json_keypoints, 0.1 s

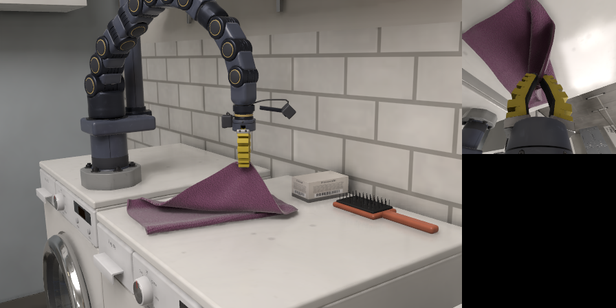R 475 131 131, -1 0 -100, 78 -63 0, 4. Camera 1329 -448 353, -83 53 -20, 54 84 -2
{"arm": {"points": [475.3, 131.3, 250.5, 465.2, 138.5, 130.6, 484.0, 123.4, 130.5]}}

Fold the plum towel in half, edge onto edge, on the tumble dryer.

{"arm": {"points": [452.7, 156.1, 265.0, 442.4, 164.5, 145.0, 461.9, 147.4, 144.9]}}
